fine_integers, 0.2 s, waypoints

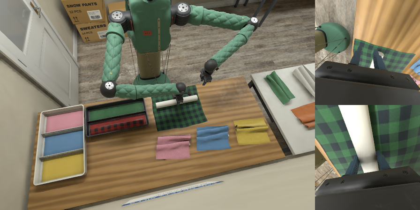R 620 117 34, 0 0 -100, 100 1 0, 48. L 540 347 139, 0 0 -100, 100 1 0, 34. Base. Camera 1195 -181 1272, -42 9 -90, 20 98 1
62009,11705,3434,22027,22349,33,4825,54023,34733,13855,-22080,-22301,24,3356,0,0,0

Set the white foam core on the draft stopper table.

62023,11735,3110,22027,22345,45,4443,54009,34741,13858,-22080,-22293,4,3356,-3,-8,-2
